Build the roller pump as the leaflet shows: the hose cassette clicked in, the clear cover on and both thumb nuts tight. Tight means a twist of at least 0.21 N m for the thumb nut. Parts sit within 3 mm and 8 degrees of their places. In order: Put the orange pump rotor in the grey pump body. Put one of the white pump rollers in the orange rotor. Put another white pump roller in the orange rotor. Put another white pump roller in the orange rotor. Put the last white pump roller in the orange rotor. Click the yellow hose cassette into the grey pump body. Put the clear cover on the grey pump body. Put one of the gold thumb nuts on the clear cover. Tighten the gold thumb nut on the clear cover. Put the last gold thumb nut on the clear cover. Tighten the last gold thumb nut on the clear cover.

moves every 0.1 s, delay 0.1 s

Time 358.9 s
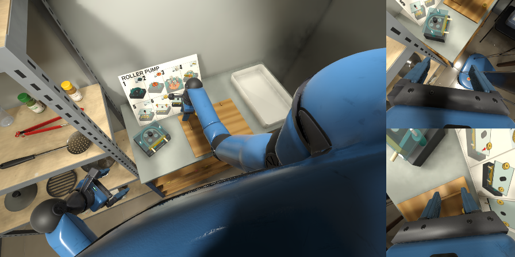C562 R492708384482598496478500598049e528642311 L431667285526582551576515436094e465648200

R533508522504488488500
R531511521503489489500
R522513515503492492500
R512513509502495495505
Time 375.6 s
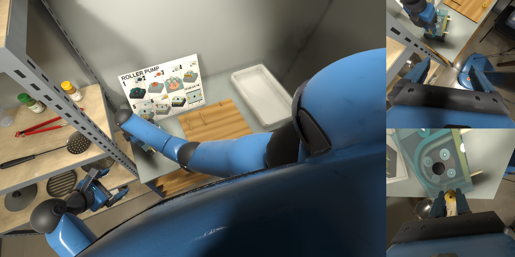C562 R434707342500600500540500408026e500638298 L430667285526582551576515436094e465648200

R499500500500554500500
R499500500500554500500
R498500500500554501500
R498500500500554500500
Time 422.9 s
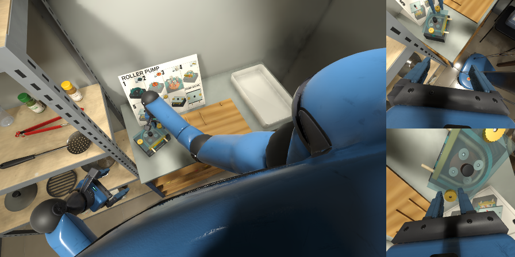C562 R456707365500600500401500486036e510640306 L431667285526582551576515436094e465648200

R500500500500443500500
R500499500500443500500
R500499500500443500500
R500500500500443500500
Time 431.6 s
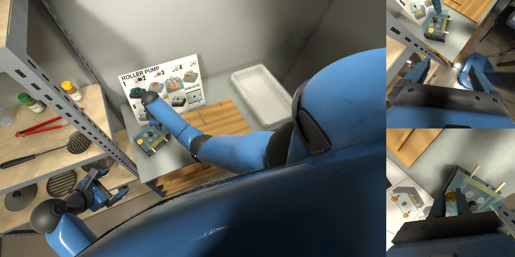C562 R456708364500600500470500405027e510640306 L430667285526582551576515436094e465648201

R499500501500555500500
R499500501500555500500
R500500502500555500500
R500500502501555500500
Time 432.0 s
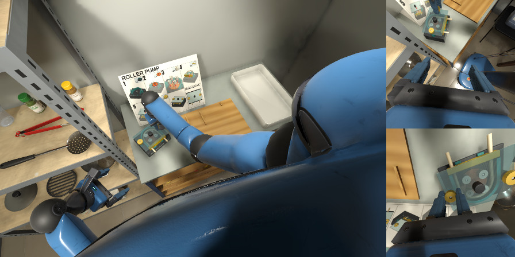C562 R456708364500600499409500460027e510640306 L431667285526582551576515436094e465648201

R500500502501555500500
R500500502500554500500
R500500502500555500500
R500500502500555500500
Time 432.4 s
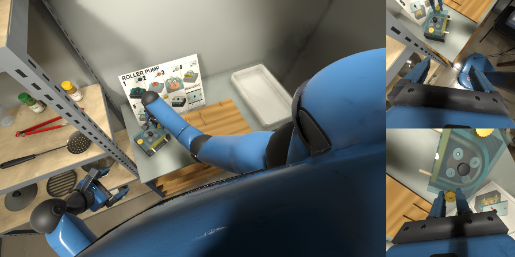C562 R456708364500600499409500541027e510640306 L431667285526582551576515436094e465648201

R500500501500555500500
R500500500500555500500
R499500500500552500500
R499500500500533500500
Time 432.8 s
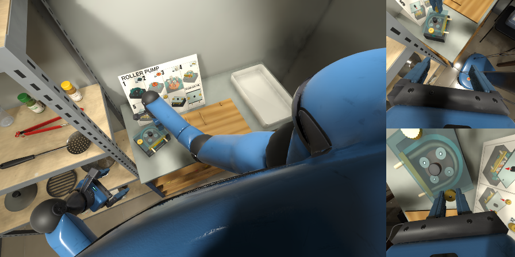C562 R456708364500600499469500595028e510640306 L430667285526582551576515436094e465648200

hold
R500500501500502500500
hold
R500500501500504500500
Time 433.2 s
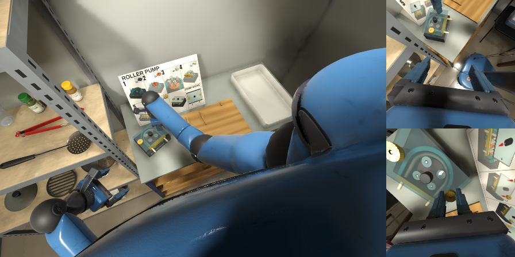C562 R456708364500600499488500599027e510640306 L431667285526582551576515436094e465648201

R500500501500519499500
R500500501500534499500
R500500501501541500500
R500500501501541500500
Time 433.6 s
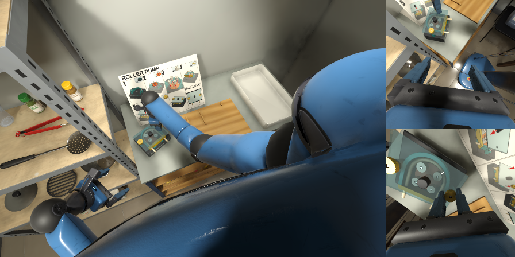C562 R456708364500600499522501598028e510640306 L431667285526582551576515436094e465648201

R500500501500525500500
R500500501500508500500
hold
hold
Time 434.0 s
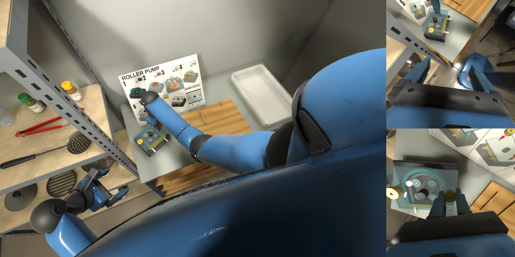C562 R456708364500600500550500586026e510639306 L431667285526582551576515436094e465648201

R501500500500501500516
hold
R501500501500500500500
hold
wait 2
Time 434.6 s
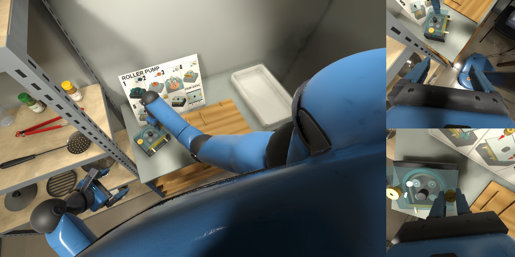C562 R456708364500600500551500586026e510640306 L431667285526582551576515436094e465648201

hold
R500500500
hold
hold
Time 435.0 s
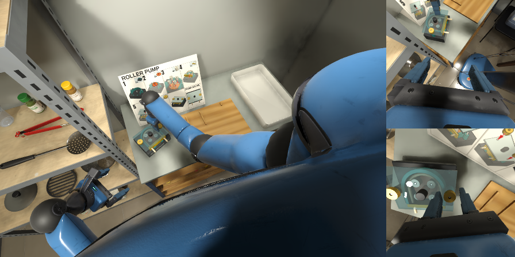C562 R456708364500600500551500586042e510639306 L431667285526582551576515436094e465648200

hold
hold
R500500499
hold
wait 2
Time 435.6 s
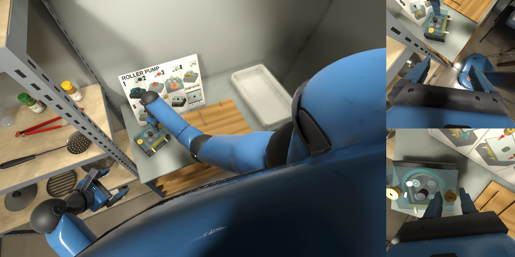C562 R456708364500600500551500586042e510640306 L431667285526582551576515436094e465648200

R500499500500484500494
R500499500500468500500
R500499500500463500500
R500500500500462500504
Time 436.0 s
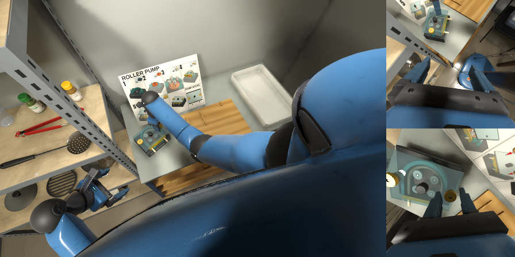C562 R456708364500600500515500599037e510640306 L431667285526582551576515436094e465648200

R500500500500462500500
R500500500500466500495
R500500500500484500500
R500500499500501500500
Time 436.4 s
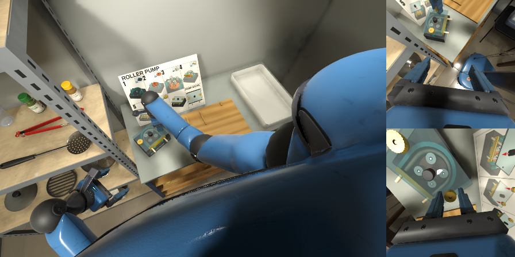C562 R456708364500600500471500596031e510639306 L431667285526582551576515436094e465648200

R500499499500505500500
hold
R500500500
R500500500500500500469
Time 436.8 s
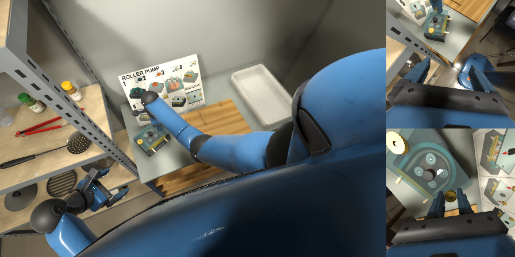C562 R456708364500600500475500597031e510640306 L431667285526582551576515436094e465648200

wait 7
R500499501
hold
hold
R500499501500509500500
R500499501500517500500
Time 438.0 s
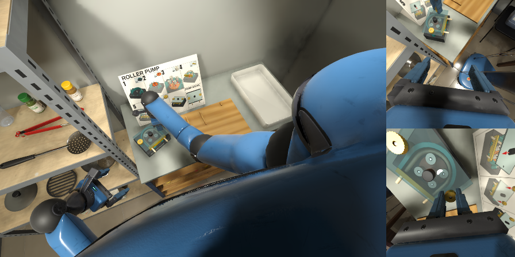C562 R456708364500600500476500597027e510639306 L431667285526582551576515436094e465648201

R500499501500519501500
R500499501500519501500
R500500501501514500500
R500500501501509500500
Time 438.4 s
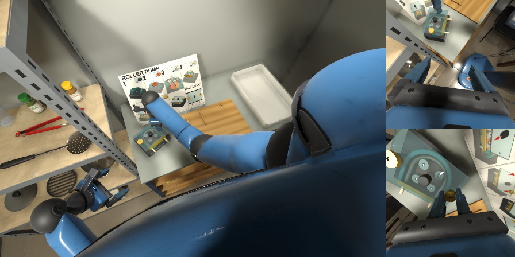C562 R456708364500600499503501600027e510640306 L431667285526582551576515436094e465648201

R500500500500499500500
hold
hold
hold
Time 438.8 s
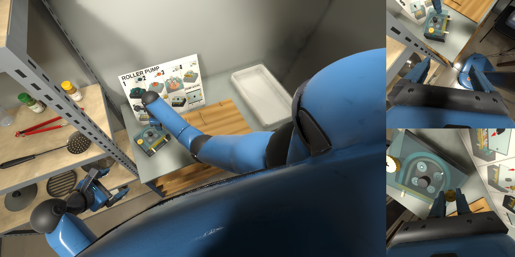C562 R456708364500600500504500600026e510640306 L431667285526582551576515436094e465648200

hold
R500500500500506500500
R500500500500513500500
R500500500500517500500
R500500500500499500500
